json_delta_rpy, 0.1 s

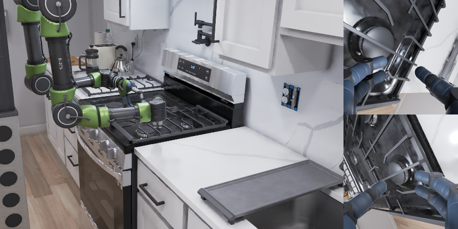R 531 -99 122, 35 61 -71, -35 -61 -71, 40, tips 0 -29 145, 12 28 147, -12 28 146. L 530 101 122, 35 -61 -71, 36 -61 71, 40, tips 0 29 145, 12 -28 146, -12 -28 147. Base. Camera -246 -1539 725, 48 81 -34, 87 -50 3

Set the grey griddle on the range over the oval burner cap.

{"base": {"forward": 1.3, "left": -20.2, "turn_left": 0.0}}
